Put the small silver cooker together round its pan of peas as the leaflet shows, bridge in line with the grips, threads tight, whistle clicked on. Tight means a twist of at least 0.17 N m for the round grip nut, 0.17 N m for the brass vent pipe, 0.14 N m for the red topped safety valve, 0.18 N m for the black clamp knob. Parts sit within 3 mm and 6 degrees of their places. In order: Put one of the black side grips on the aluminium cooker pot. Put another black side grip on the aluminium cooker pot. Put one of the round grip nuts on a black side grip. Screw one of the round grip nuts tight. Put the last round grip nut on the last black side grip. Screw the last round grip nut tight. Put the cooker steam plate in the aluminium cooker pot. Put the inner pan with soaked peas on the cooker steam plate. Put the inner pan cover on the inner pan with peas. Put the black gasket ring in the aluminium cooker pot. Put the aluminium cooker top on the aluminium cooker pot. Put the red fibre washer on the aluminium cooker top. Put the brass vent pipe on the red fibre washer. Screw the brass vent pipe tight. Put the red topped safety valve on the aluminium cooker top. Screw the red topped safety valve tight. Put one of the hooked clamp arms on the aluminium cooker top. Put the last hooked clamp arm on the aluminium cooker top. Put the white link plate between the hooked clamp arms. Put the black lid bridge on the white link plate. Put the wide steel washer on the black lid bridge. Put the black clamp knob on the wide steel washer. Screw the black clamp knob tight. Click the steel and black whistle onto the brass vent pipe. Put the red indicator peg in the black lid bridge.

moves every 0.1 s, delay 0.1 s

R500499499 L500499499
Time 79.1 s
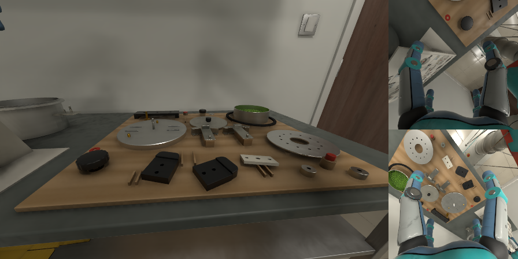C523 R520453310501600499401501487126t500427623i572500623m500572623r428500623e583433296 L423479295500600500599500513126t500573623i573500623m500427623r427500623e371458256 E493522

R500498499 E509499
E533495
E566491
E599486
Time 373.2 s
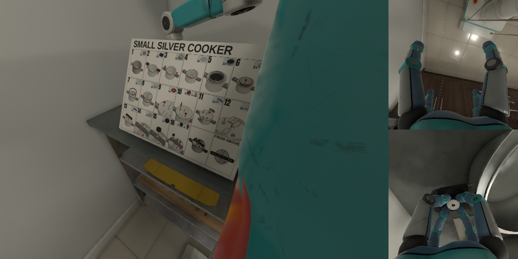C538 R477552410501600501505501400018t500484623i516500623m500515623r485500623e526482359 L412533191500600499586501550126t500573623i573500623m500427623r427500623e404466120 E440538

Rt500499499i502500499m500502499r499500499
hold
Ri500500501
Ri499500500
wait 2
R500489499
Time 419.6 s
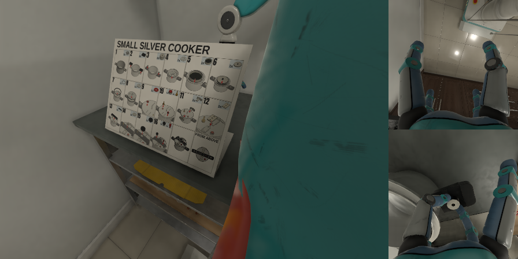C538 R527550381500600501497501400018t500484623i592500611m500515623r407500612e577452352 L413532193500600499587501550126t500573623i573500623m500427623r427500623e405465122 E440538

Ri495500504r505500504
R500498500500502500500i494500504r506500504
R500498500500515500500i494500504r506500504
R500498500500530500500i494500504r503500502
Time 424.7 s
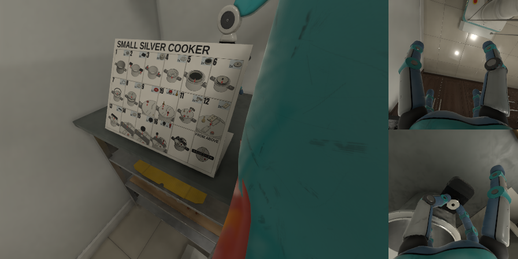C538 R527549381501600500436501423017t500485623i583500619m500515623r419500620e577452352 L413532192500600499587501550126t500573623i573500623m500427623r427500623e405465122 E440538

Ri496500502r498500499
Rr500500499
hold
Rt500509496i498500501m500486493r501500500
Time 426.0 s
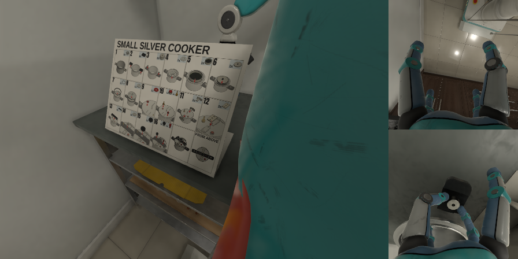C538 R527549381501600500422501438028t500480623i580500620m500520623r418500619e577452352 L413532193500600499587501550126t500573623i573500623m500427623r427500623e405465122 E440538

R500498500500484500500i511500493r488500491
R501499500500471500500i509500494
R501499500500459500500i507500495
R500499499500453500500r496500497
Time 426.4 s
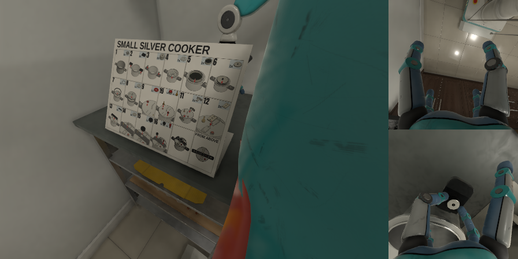C538 R528549381501600500439501421029t500479623i592500612m500521623r410500614e577452352 L413532193500600499587501550126t500573623i573500623m500427623r427500623e405465122 E440538

R499498499500453500500r497500497
R500498499500469500500r497500497
Ri501500499r497500497
R500499500501498501500r494500495
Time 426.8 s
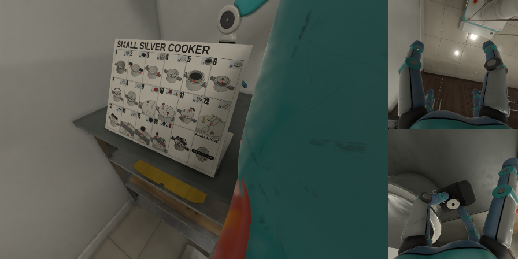C538 R528549381501600500496501400029t500479623i596500609m500521623r408500612e577452352 L413532193500600499587501550126t500573623i573500623m500427623r427500623e405465122 E440538

hold
R501498500r497500497
Rt500503500m500497500r498500498
Rt500504500m500495500
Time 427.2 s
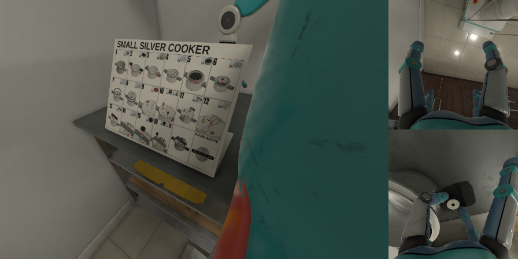C538 R528550381500600501497501400029t500479623i596500608m500521623r405500609e577452352 L413532193500600499587501550126t500573623i573500623m500427623r427500623e405465122 E440538

R500499501t500504500m500495500
Rt500504500m500495500
Rt500504501m500494500
R500498500t500504500m500499499
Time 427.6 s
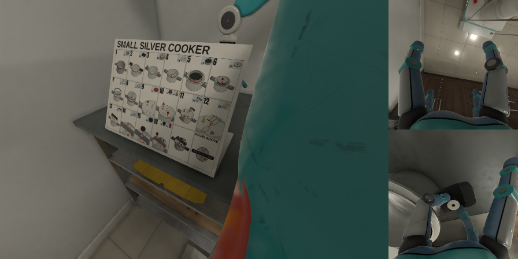C538 R528550381500600501497501400021t500483623i596500608m500518624r406500610e577452352 L413532193500600499587501550126t500573623i573500623m500427623r427500623e405465122 E440538

Rt500501499m500495498r498500498
Rt500505496i497500502m500489494r500500499
Rt500509494i495500504m500483491r502500502
Rt500511494i495500504m500481490r505500504
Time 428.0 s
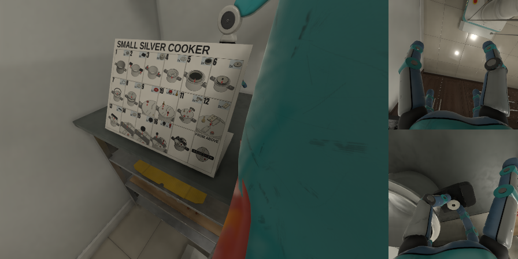C538 R527550381500600501497501400019t500485623i595500610m500516623r407500611e577452352 L413532193500600499587501550126t500573623i573500623m500427623r427500623e405465122 E440538

Rt500510495i495500504m500483491r505500504
Ri495500504r505500504
Ri495500504r504500503
Ri494500504r503500502
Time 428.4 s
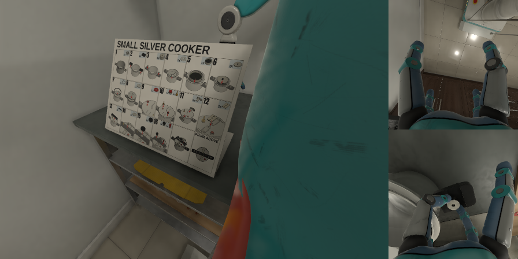C538 R527550381500600501497501400017t500485622i589500614m500516623r412500616e577452352 L413532193500600499587501550126t500573623i573500623m500427623r427500623e405465122 E440538

R500497500500502500500
R500497500500515500500i494500504
R500497500500530500500i494500503r502500501
R500497500500537500500
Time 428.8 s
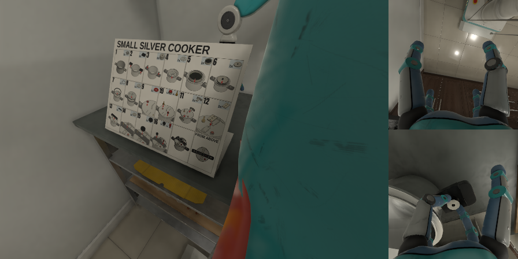C538 R527550381500600501482501402018t500485622i583500618m500516623r415500617e577452352 L413532193500600499587501550126t500573623i573500623m500427623r427500623e405465122 E440538

R500497499500539500500i496500502r503500502
R500497499500539500500i495500502r503500502
R501497499500537500500
R501497499500524500500r501500500
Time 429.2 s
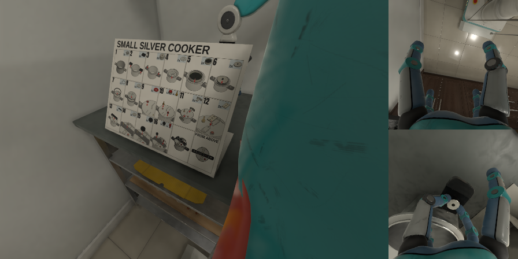C538 R527550381501600501431501428018t500485622i577500621m500515623r418500619e577452352 L413532193500600499587501550126t500573623i573500623m500427623r427500623e405465122 E440538

hold
hold
Rr502500501
Rr504500502
hold
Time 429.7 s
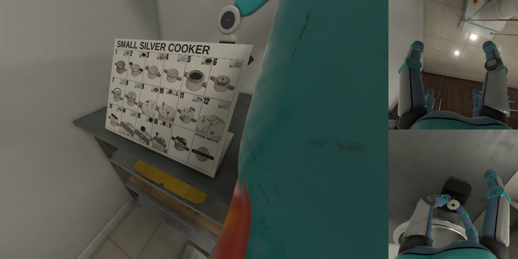C538 R527550381501600500422501438018t500485622i575500622m500515623r420500620e577452352 L413532193500600499587501550126t500573623i573500623m500427623r427500623e405465122 E440538

hold
hold
R501496499r502500501
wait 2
Rt500508496m500487494
Rt500503499m500495498
Rt500499500m500501500r499500500
Rt500498500m500502500
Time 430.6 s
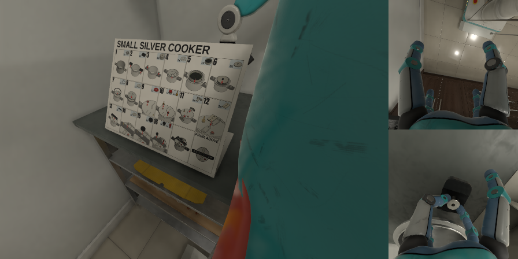C538 R527549381501600500422501438020t500484623i575500622m500517624r424500622e578452351 L413532192500600499587501550126t500573623i573500623m500427623r427500623e405465122 E440538

Rt500497499m500503499
Rt500497499m500503499
Rt500498500i501500499r499500499
Rt500498501i509500495m500502500r493500495
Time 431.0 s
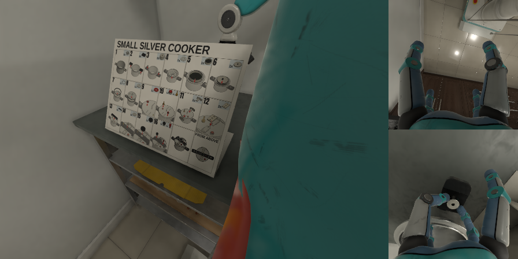C538 R527549381501600500422501438025t500481622i575500622m500519623r423500622e578452351 L413532193500600499587501550126t500573623i573500623m500427623r427500623e405465122 E440538

Ri514500492r488500492
R500499500500494500500t500499501i513500493r486500491
R500499500500485500500t500499500i513500492
R500499500500471500500i509500494r492500494
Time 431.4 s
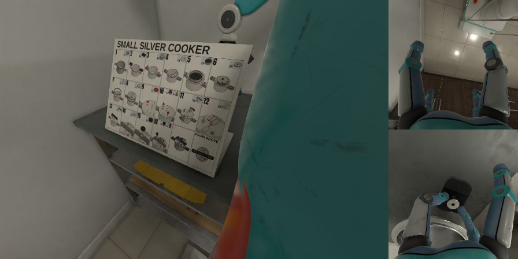C538 R527549381501600501426501433028t500480623i588500615m500521623r411500614e578452351 L413532193500600499587501550126t500573623i573500623m500427623r427500623e405465122 E440538

R500498500500458500500i506500495r494500495
R500498500500452500500
R500499500500454500500
R500499500500470500500i503500497
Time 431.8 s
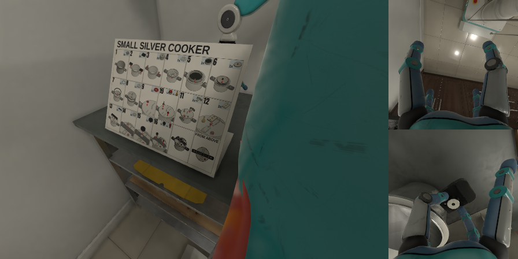C538 R527549381501600501478501402029t500479623i594500611m500521623r405500609e578452352 L413532193500600499587501550126t500573623i573500623m500427623r427500623e405465122 E440538

R500498500500488500500i503500497
hold
hold
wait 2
R501499500
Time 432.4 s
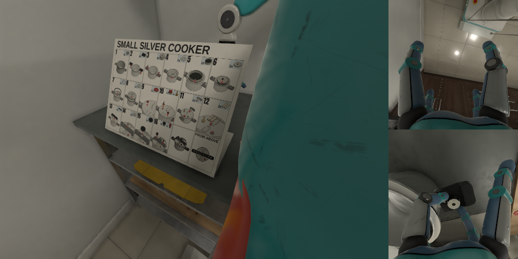C538 R527549381501600501497501400029t500479623i593500611m500521623r404500609e577452352 L413532193500600499587501550126t500573623i573500623m500427623r427500623e405465122 E440538

R501500500
hold
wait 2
Rt500504500m500496500
hold
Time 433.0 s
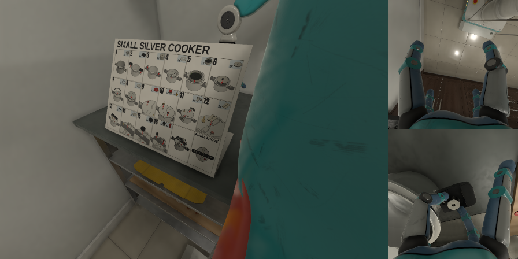C538 R527550381501600501497501400029t500479623i593500611m500521623r404500609e577452352 L413532193500600499587501550126t500573623i573500623m500427623r427500623e405465122 E440538

Rt500504500m500496500
Rt500504500m500495500
Rt500504500m500501500
Rt500504500m500501500
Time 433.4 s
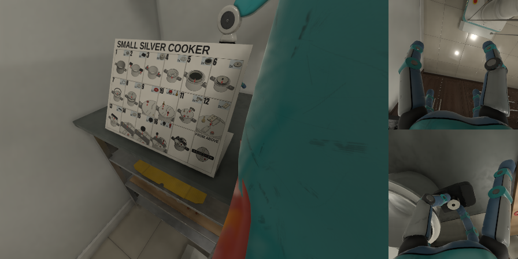C538 R527550381501600501497501400020t500484623i593500611m500517624r404500609e577452352 L413532193500600499587501550126t500573623i573500623m500427623r427500623e405465122 E440538

Rt500503498i503500497m500494497
Rt500506496i501500499m500486494r504500503
Rt500510494i498500502m500480490r505500504
Ri496500503m500482491r505500504
R501498500500508500500i495500503m500484492r505500504
R500498500500523500500i496500503r505500504
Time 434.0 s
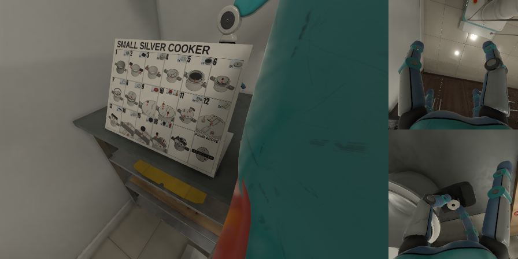C538 R527550381501600501497501400017t500485622i590500614m500516623r408500612e577452352 L413532193500600499587501550126t500573623i573500623m500427623r427500623e405465122 E440538

R500498500500534500500i494500504r506500504
R500498500500538500500i494500504r506500504
R500498500500539500500i496500502r506500504
R500498500500539500500i498500501r506500503
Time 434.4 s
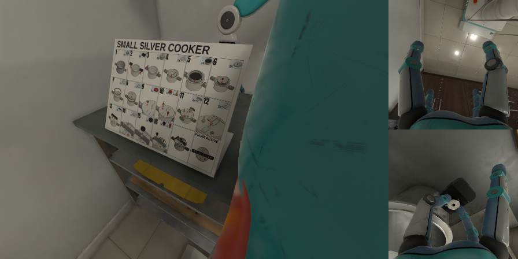C538 R527550381501600501454501411017t500485622i584500618m500516623r414500616e577452352 L413532193500600499587501550126t500573623i573500623m500427623r427500623e405465122 E440538

R500498500500531501500i498500501r506500503
R500498500500516501500i496500502r506500503
hold
Rr504500502
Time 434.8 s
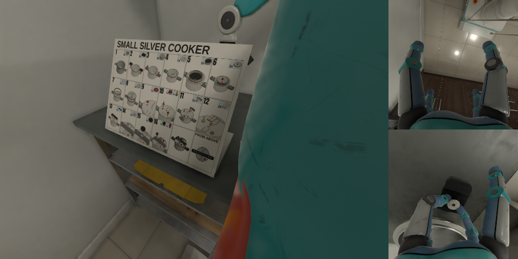C538 R526548382501600500422500438017t500485622i581500620m500516623r421500620e577451353 L414531192500600499586501550126t500573623i573500623m500427623r427500623e406464122 E440538

Ri497500501
Rt500506497i499500500m500491496r501500500
Rt500501500i501500500m500499500r499500499
Rt500499500i502500499m500501500r498500499
Rt500497500m500503500
Rt500497499m500503499
hold
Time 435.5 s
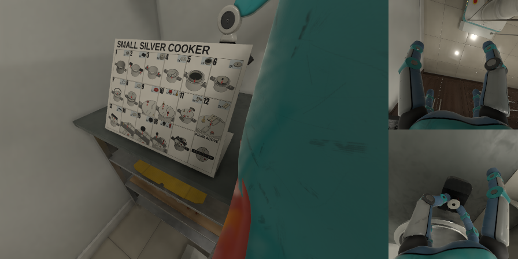C538 R527549381500600500421500439022t500483623i579500621m500518623r422500621e577452352 L413532193500600499587501550126t500573623i573500623m500427623r427500623e405465122 E440538

Rt500498500i505500497m500502500r495500497
Rt500498501i510500494r490500495
R501499499500497500500i511500493m500501501r489500493
R501499499500489500500i510500493r488500492
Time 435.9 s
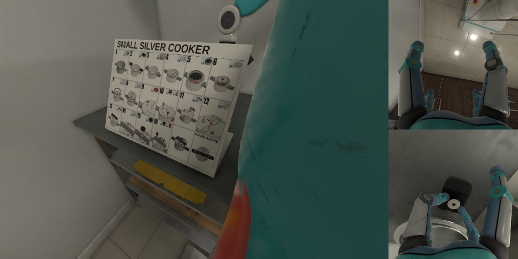C538 R527550381500600500421500438027t500480623i585500617m500520623r416500617e577452352 L413532193500600499587501550126t500573623i573500623m500427623r427500623e405465122 E440538

R500499500500478499500t500499500i508500494m500501500r491500493
R500498500500464500500i506500495
R500498500500454500500i505500496r496500497
R501498499501451500500r497500498
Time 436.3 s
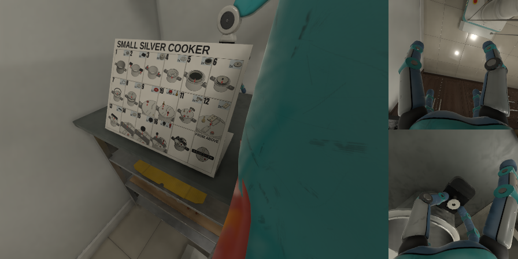C538 R527550381501600500453500412029t500479623i594500610m500521623r406500610e577452352 L413532193500600499587501550126t500573623i573500623m500427623r427500623e405465122 E440538

R501499499500460500500
R501498500500479500500
hold
hold
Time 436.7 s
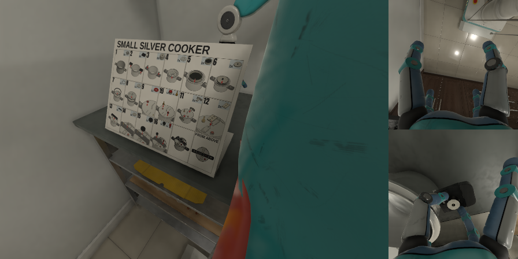C538 R527550381500600501497501400029t500479623i596500608m500521623r403500608e577452352 L413532193500600499587501550126t500573623i573500623m500427623r427500623e405465122 E440538

hold
Rt500505500m500496500
hold
Rt500505500m500496500
Rt500505500m500495500
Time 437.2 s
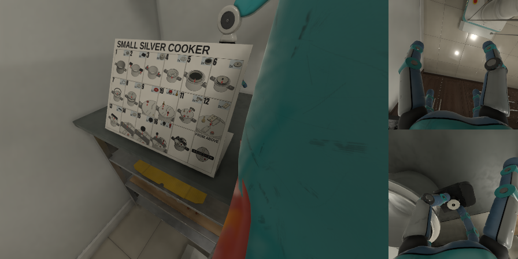C538 R527550381500600501497501400022t500483623i596500608m500518623r404500608e578452352 L413532193500600499587501550126t500573623i573500623m500427623r427500623e405465122 E440538

Rt500501500m500495500
Rt500502499m500497499
Rt500506496i497500503m500491495r502500502
Rt500511494i495500504m500485491r505500504
Rt500512494i495500504m500484491r507500505
Ri495500504r506500505
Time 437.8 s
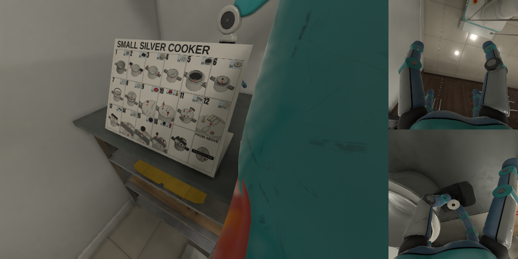C538 R527550381500600501497501400018t500485623i594500610m500516623r405500610e578452352 L413532193500600499587501550126t500573623i573500623m500427623r427500623e405465122 E440538

R500498500i495500504r505500504
Ri495500504r506500504
R501498500500507500500i494500504
R501498500500523500500i494500504r505500503
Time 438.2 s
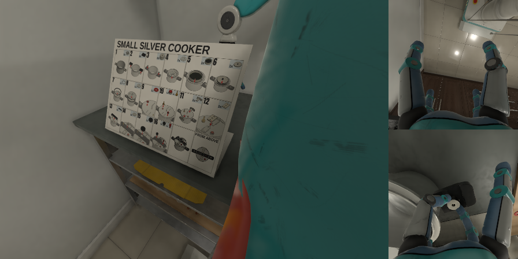C538 R527550381500600501497501400018t500485623i588500615m500516623r412500616e577452352 L413532193500600499587501550126t500573623i573500623m500427623r427500623e405465122 E440538

R501498500500534500500i494500503r506500503
R501498500500538500500i495500503r506500503
R501498500500539500500
R500498499500539500500i495500502r505500502
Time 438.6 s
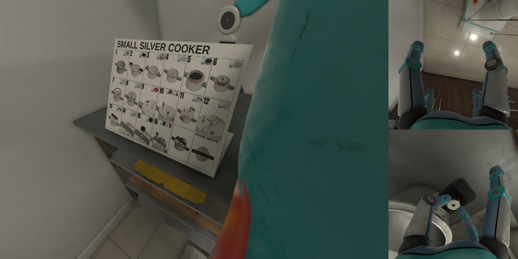C538 R527550381501600501455501411017t500485622i582500619m500516623r419500619e578452352 L413532193500600499587501550126t500573623i573500623m500427623r427500623e405465122 E440538

R500498499500531500500
R500498500500516500500
Ri498500501
hold
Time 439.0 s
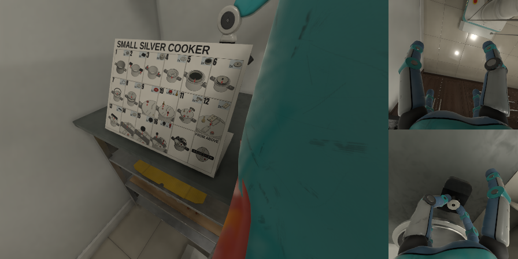C538 R527550381501600500422501438017t500485623i577500621m500516623r424500621e577452352 L413532192500600499587501550126t500573623i573500623m500427623r427500623e405465122 E440538

hold
Rt500506497m500491496
Rt500501500i501500500m500499500
Rt500499500m500501500
Rt500497500m500503500
R501499499t500497499m500503499
hold
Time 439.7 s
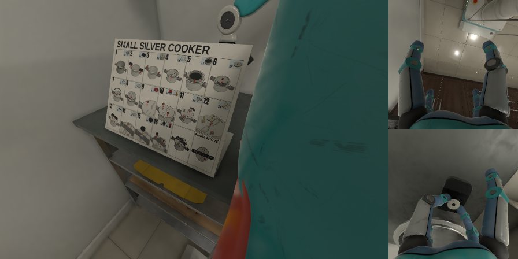C538 R527550381501600500422501438022t500483623i577500622m500518623r424500621e577452352 L413532193500600499587501550126t500573623i573500623m500427623r427500623e405465122 E440538

Rt500498500i504500497m500502500r495500498
Rt500498501i510500494r488500493
R500498500500497500500i514500491m500501501r486500492
R500498500500489500500t500498500i514500491r489500493
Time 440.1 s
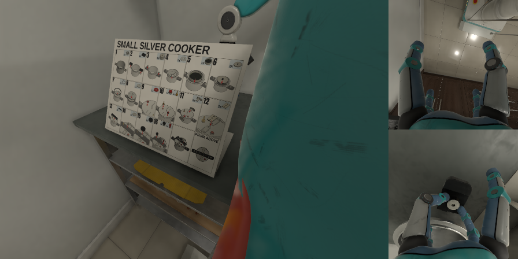C538 R527550381501600500422501438026t500481623i580500620m500520622r420500619e578452352 L413532193500600499587501550126t500573623i573500623m500427623r427500623e405465122 E440538

R500498500500478500500t500499500i510500492r492500495
R501499500500464500500i507500495r493500495
R501499500500454500500r495500496
R501499500500451500500r497500497
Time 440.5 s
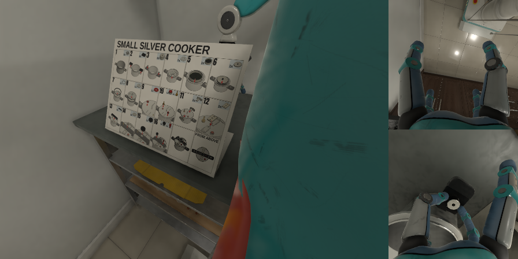C538 R527550381501600501446501416029t500479623i594500610m500521623r407500611e578452352 L413532193500600499587501550126t500573623i573500623m500427623r427500623e405465122 E440538

R501498499500461500500
R500498499500480500500r498500498
Rr498500498
R500499500500499500500r498500498
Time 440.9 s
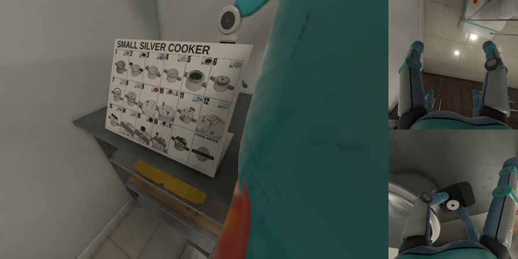C538 R528550381501600501497501400029t500479623i596500609m500521623r407500611e578452352 L413532192500600499587501550126t500573623i573500623m500427623r427500623e405465122 E440538

hold
hold
Rt500505500m500495500r496500497
R500497500
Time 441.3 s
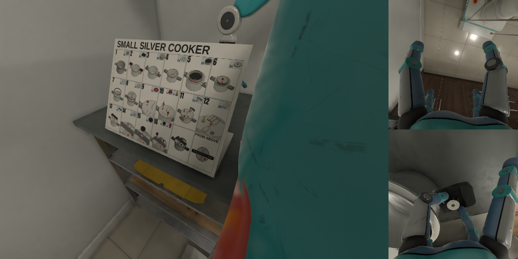C538 R528550381501600501498501400029t500479623i596500609m500521623r408500612e578453352 L413532193500600499587501550126t500573623i573500623m500427623r427500623e405465122 E440538

Rt500505500m500495500
Rt500505500m500494500
Rt500501500m500498499
Rt500505498m500492496r501500501
Rt500509495i497500503m500485492r504500503
Rt500512493i495500504m500482490r505500504
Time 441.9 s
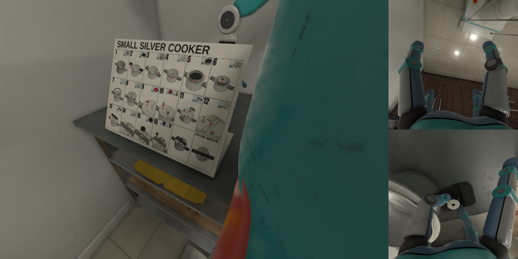C538 R527549381501600501497501400020t500484624i596500609m500517624r404500609e578452352 L413532193500600499587501550126t500573623i573500623m500427623r427500623e405465122 E440538

Rt500511494i495500504r505500504
Rt500511494i495500504m500482491r505500504
Ri495500504r505500504
Ri495500504r506500504
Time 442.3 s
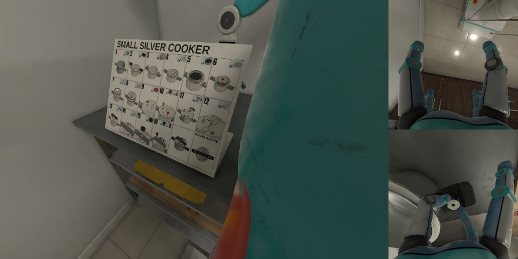C538 R527550381501600501497501400018t500485623i591500613m500516623r409500613e578453352 L413532193500600499587501550126t500573623i573500623m500427623r427500623e405465122 E440538

R501498499500508500500i494500504r506500504
R501498500500522500500i497500502r506500504
R501497500500533500500i498500501r506500503
R501498500500537500500i497500502
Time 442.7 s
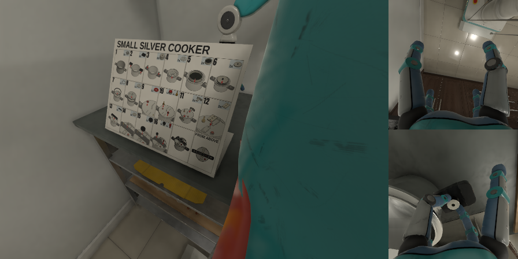C538 R527550381501600501482501402018t500485623i585500618m500516623r416500618e578452352 L413532193500600499587501550126t500573623i573500623m500427623r427500623e405465122 E440538

R501498500500538500500
R501498500500538500500i497500502r504500502
R501498499500531500500i499500500r504500502
R501498499500516500500
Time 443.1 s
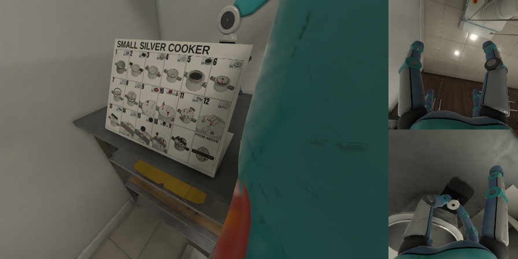C538 R527550381501600500432501426018t500485623i582500619m500516623r421500620e578452352 L413532193500600499587501550126t500573623i573500623m500427623r427500623e405465122 E440538

hold
Ri497500501
Ri496500502
Rt500506497i498500501m500490495
Rt500501500i502500499m500499500
Rt500499500m500501500
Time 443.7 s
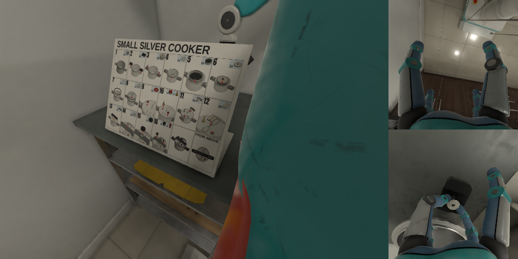C538 R527550381501600500423501437018t500485623i579500620m500516623r424500622e578452352 L413532193500600499587501550126t500573623i573500623m500427623r427500623e405465122 E440538

Rt500497500m500502500
Rt500496499m500503499
R500498500m500503500
Rt500498500m500503500
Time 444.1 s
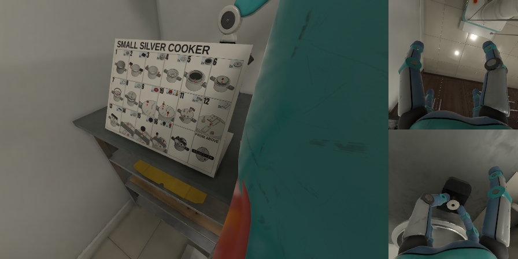C538 R527550381501600500423501436024t500481623i581500619m500519623r424500622e578452352 L413532193500600499587501550126t500573623i573500623m500427623r427500623e405465122 E440538

Ri507500496r491500495
R500498500500497500500t500499501i510500493r488500493
R500498500500489500500i511500492r488500493
R500498500500478500500t500499500i509500493r489500493
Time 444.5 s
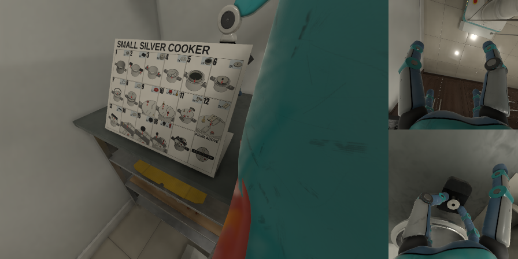C538 R527549381501600500425501433028t500480623i588500615m500521624r416500617e578452352 L413532193500600499587501550126t500573623i573500623m500427623r427500623e405465122 E440538

R501498501500465500500r491500494
R501498501501456500500i504500497r493500494
R500499500501452501500r496500496
R500499499500460500500r498500498
